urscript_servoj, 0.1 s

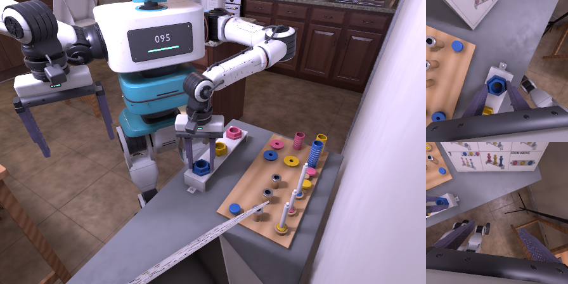R joints -27 127 40 111 -57 85 -139, 393 -299 247, 0 0 -100, 0 -100 0, 128. L joints 93 12 -99 95 92 -81 53, 417 -5 67, 0 0 -100, -49 -87 0, 52. Torso joints 380. Base. Camera 960 -245 626, -69 36 -62, 46 89 0
servoj([-0.4744, 2.2185, 0.6980, 1.9342, -0.9987, 1.4786, -2.4345]) # right
rq_move(0) # right
servoj([1.6316, 0.2142, -1.7283, 1.6612, 1.6131, -1.4170, 0.9219]) # left
rq_move(151) # left
set_torso([0.380])
set_base([0.000, 0.000, 0.0000])

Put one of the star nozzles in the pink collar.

servoj([1.6377, 0.2162, -1.7226, 1.6624, 1.6189, -1.4229, 0.9206]) # left
set_base([0.000, 0.000, 0.0003])
